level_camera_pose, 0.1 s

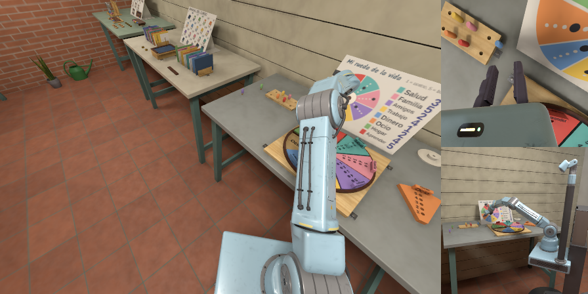R 497 478 735, 12 74 66, 98 0 -18, 27. Base. Camera 1448, 0 76 65, 100 0 0
R624619434512574566598500482027 B500500500

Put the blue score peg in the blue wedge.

R621624445519570569597499474027
